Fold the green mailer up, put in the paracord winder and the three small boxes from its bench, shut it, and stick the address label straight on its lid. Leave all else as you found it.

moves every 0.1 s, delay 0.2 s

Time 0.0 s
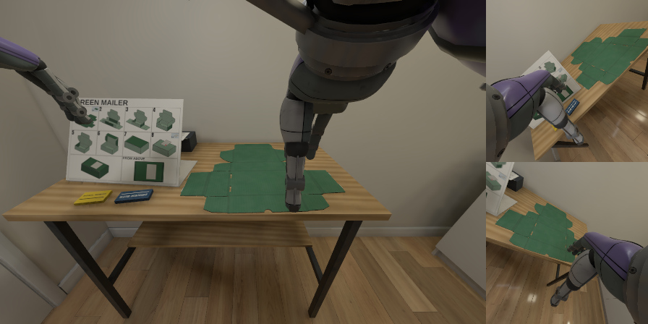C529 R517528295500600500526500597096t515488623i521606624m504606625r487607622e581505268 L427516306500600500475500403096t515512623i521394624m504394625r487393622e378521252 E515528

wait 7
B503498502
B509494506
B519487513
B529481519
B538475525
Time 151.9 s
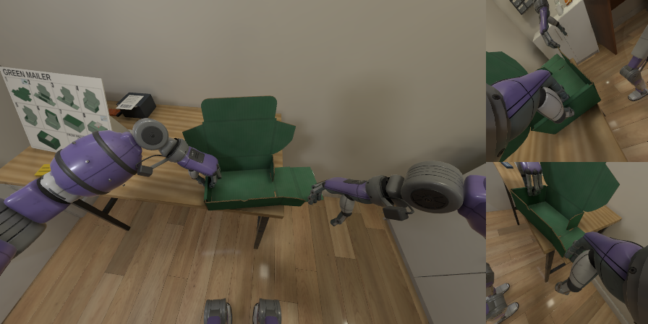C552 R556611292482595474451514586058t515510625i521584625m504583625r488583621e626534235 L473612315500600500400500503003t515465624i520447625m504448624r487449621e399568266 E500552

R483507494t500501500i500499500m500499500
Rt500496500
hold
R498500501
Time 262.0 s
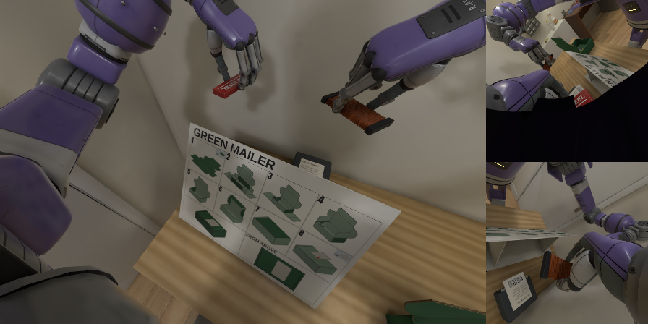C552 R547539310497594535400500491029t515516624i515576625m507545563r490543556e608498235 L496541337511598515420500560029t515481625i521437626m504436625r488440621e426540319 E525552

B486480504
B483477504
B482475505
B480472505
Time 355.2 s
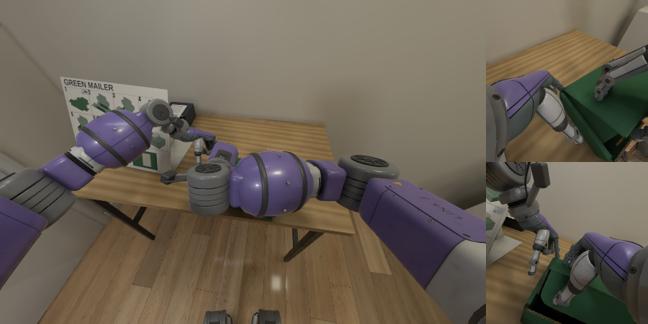C550 R482595325485592536527469591059t512489622i521564626m504564625r487564621e557567293 L474607340529584454441478422072t515512623i515395624m507457574r490460566e409563279 E500550

R499505498505500499500m500498500
R499506499505500499500
R499506498505500498500 Li501502501
R500506498505500498500m500498500
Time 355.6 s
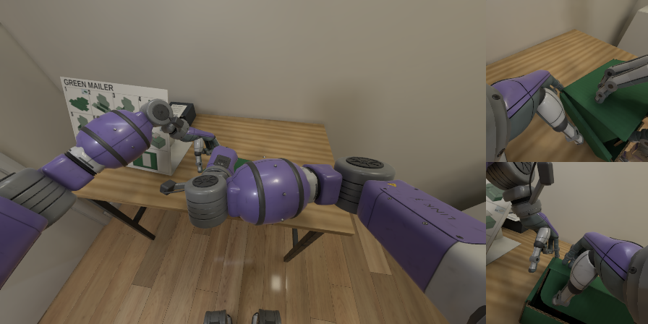C550 R482596325487590541526463589059t513489622i521564626m504564625r487564621e556568292 L474607340529584454441478422072t515512623i515395624m507457574r490460566e409563279 E500550

R500505499505500498500m500498499
R500505499505500499500m500497499 Li500502501
R499505499505500499500
R499505499504500499500
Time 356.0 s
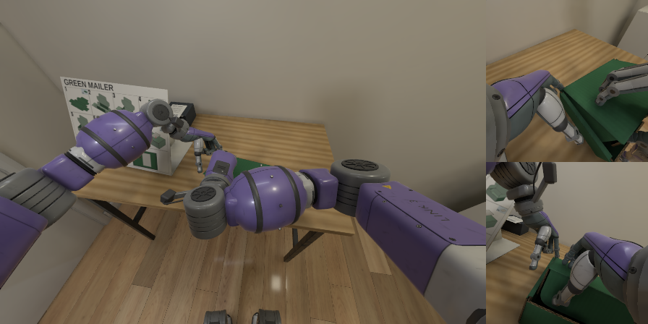C550 R482598324489587547525456586059t513489622i521564626m504564626r487564621e555569292 L474607340529584454441478422072t515512623i516394624m507457574r490460566e409563279 E500550

R500503500
hold
hold
Li499503501
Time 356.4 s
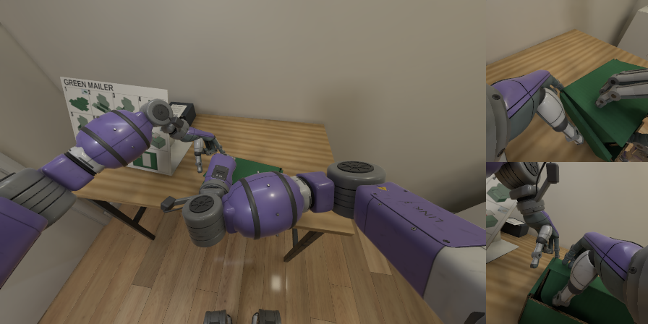C550 R482599324490585552525452584059t512489622i521564626m504563625r487564621e554569291 L474607340529584454441478422072t515512623i516394624m507457574r490460566e409563279 E500550

hold
hold
Li500502501
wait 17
R500501500497500501500
R500501500495500501500e503497501
R500501499493500502500
R500501499493500502500m500499500
Rm500497499
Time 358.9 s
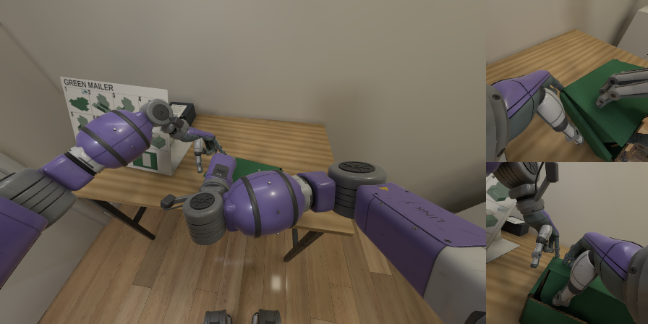C550 R482599323489587549526455586060t512489622i521564626m504564626r487564621e555569291 L474607340529584454441478422072t515512623i515394624m507457574r490460566e409563279 E500550

Rm500496498r501500501
Rm500494497r501499501
Rm500492497
Rt499495499m500491497r501498500
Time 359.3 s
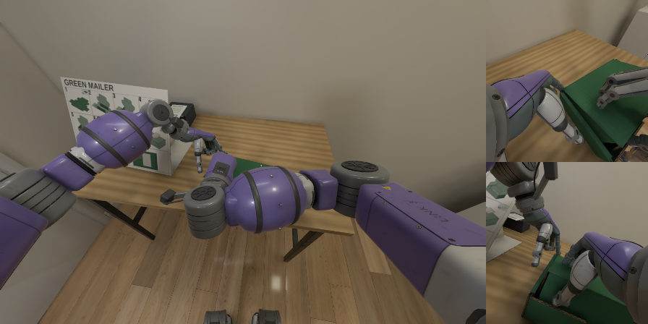C550 R482599323487589543526461588060t512489622i521564626m504565625r488565622e555569291 L474607340529584454441478422071t515512623i515395624m507457574r490460566e409563279 E500550

Rt497484494m500491497r500498499
Rt497484493m500493498
Rt498487494m500498501r499501500 Li500499499
Rt500495497m501504503 Li500497499
Rt500497499m501510505
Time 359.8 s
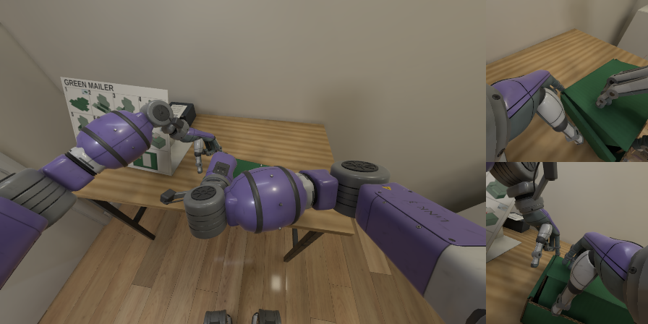C550 R482599323487589543526461588070t510475617i521564626m504558623r488562621e556569291 L474608340529584454441478422070t515512623i515398625m507457574r490460566e409564279 E500550

R499502500m501515505 Li500496499
Rm500513503
Rt499497498m499500499 L500500500
Rt498498499m499493497
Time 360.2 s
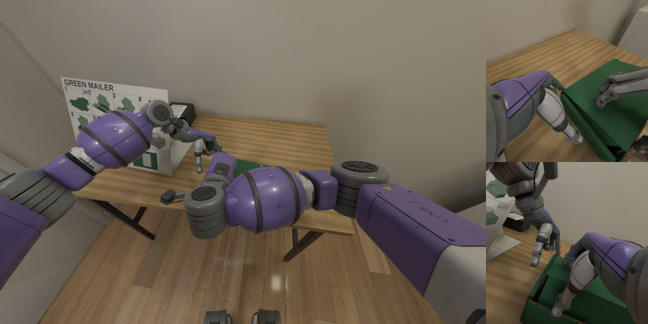C550 R482599323488589543526461588075t510475617i521564626m505567628r487564622e556569291 L474608340529584454441477422071t515512623i515395624m507457574r490460566e409563279 E500550

Rt499500500m500492497
Rt499501500m500495498
Rt499499499
hold
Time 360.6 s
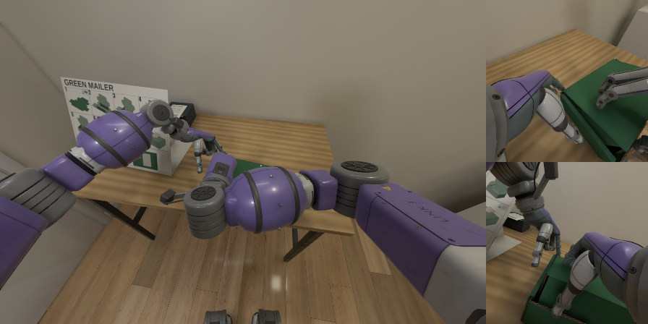C550 R481599323487589543526461588072t509477618i521564626m504566626r487564622e555569291 L474608340529584454441478422072t515512623i515394624m507457574r490460566e409563279 E500550

hold
hold
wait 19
R500501500497500501500
R500501500494500502500
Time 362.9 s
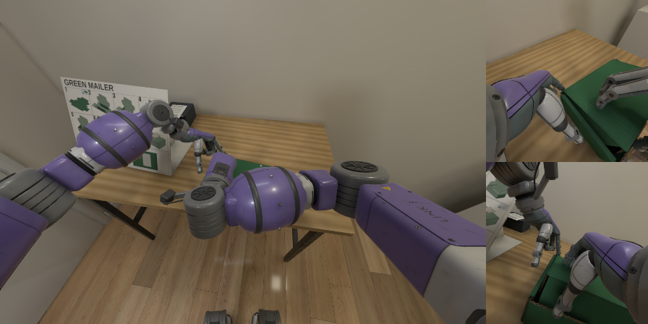C550 R481599323487589543526461588072t508476617i521564626m504563625r487564622e555569291 L474608340529584454441478422072t515512623i515394624m507457574r490460566e409563279 E500550

R500502500493500502500
R500503500494500502500r500500499
R500504500494500502500
R500504499493500502500m500498501r501498499
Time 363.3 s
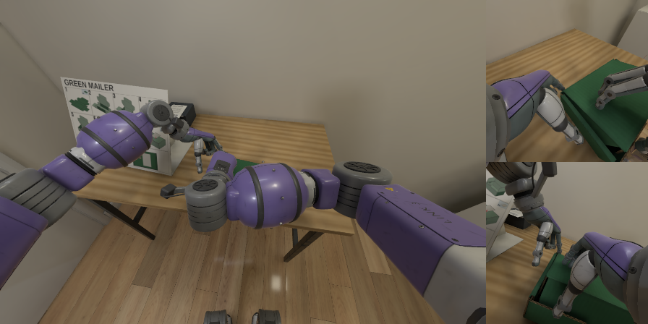C550 R481600323485592537527468591073t508476617i521564626m504564625r487565622e556570291 L474608340529584454441478422072t515512623i515394624m507457574r490460566e409563279 E500550

R500504500493500502500m500496501
R500504500493499502500m500495500r500499500
R500504500492499502500m500495499r499501501
R500505499492500502500m500495497e503499500
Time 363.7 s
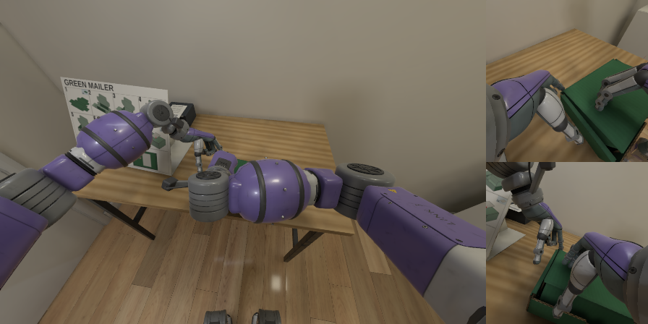C550 R481601323483594528528477593072t508476617i521564626m504564627r488563621e557570290 L474608340529584454441478422072t515512623i515394624m507457574r490460566e409564279 E500550

R500506499492500502500m500496496
R500506500492500502500m500498496
R500506500492500502500m500502499
R500506500493500502500m500504502r501498499
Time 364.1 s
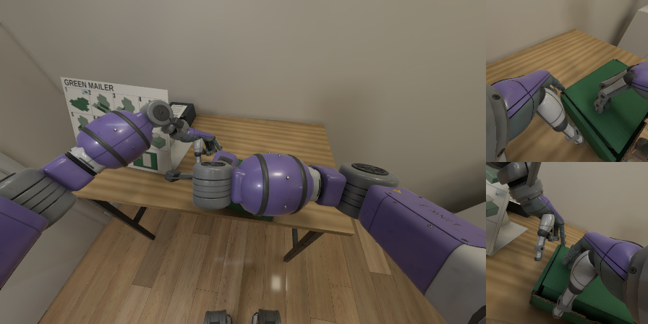C550 R481602322480596518528488595070t508476617i521564626m504559623r487565622e559570290 L474608340529584454441478422072t515512623i515394624m507457574r490460566e409563279 E500550

R500506500494500502500m500503503r501496499
R500505500494501502500r501495499
hold
Rr500499500
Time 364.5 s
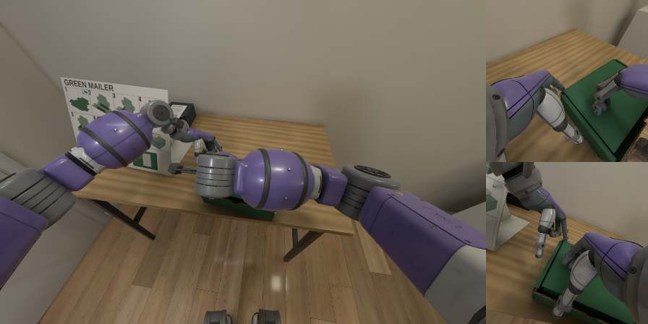C550 R481604322478597508528498596072t508476617i521564626m504563625r488563621e559571290 L474608340529584454441478422072t515512623i515394624m507457574r490460566e409564279 E500550

Rm500501501r499502501
Rm500501502r499503501
R500502500r499504501
Rm500501502r499506501
Rm500502501r500503500
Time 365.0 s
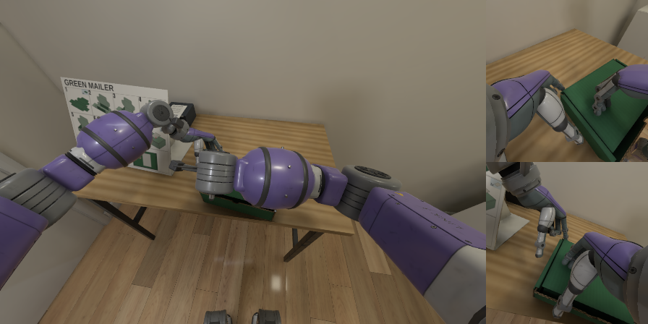C550 R481605322477597507529500596072t508476617i521564626m504563626r487562621e559571290 L474608340529584454441478422072t515512623i515394624m507457574r490460566e409564279 E500550

hold
Rm500503500r501500500
Rr501498500
Rm500503500r501497500
Rr500496500
Rr500496500
Rm501500500r499497500
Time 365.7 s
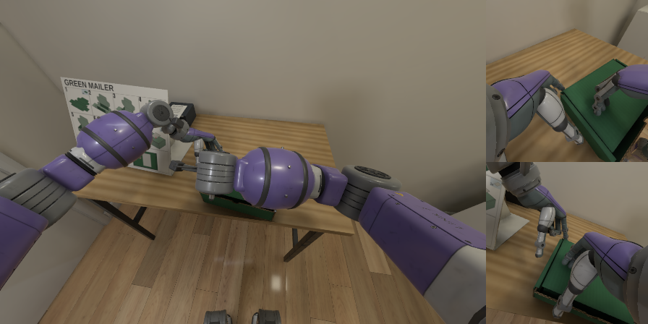C550 R481605322477597507529500596073t508476617i521564626m504564625r488564621e559571290 L474608340529584454441478422072t515512623i515394624m507457574r490460566e409564279 E500550

Rm500499500r498499501
Rm500497501r498503501
Rr498506501
Rm500499500r499509500
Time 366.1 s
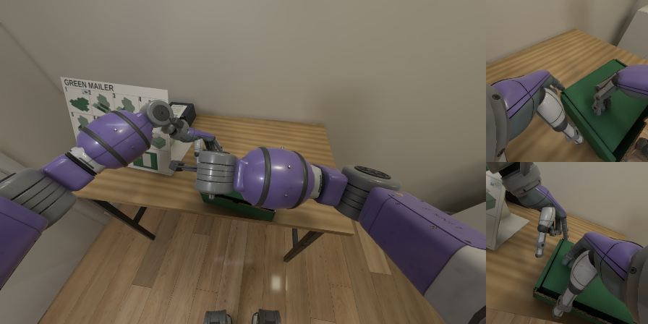C550 R481605322477597507528500596073t508476617i521564626m504564625r487561622e559571289 L474608340529584454441478422072t515512623i515394624m507457574r490460566e409564279 E500550

Rm499500499r501510500
Rm499501499r503509500
Rm499502499r504505501
Rm500502500r503499502
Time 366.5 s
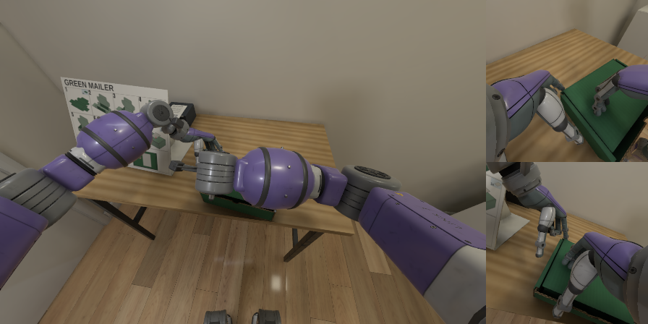C550 R481605322477597506528500596072t508476617i521564626m504563625r487568621e559571290 L474608340529584454441478422072t515512623i515394624m507457574r490460566e409564279 E500550

Rm500500501r500492502
hold
hold
R500504499
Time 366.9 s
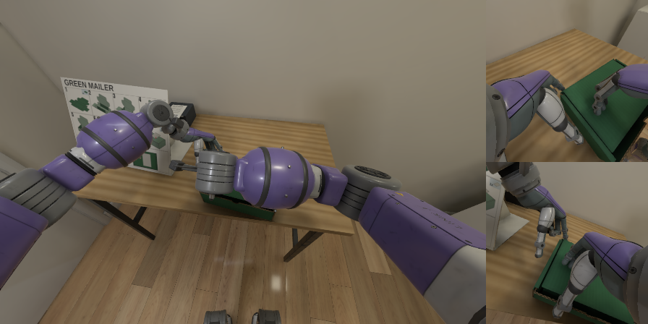C550 R481604322477597507529500596072t508476617i521564626m504564625r489567623e559571290 L474608340529584454441478422072t515512623i515394624m507457574r490460566e409564279 E500550

R500505499
hold
R500506499
R500507500
hold
R500507499
Rm501501500
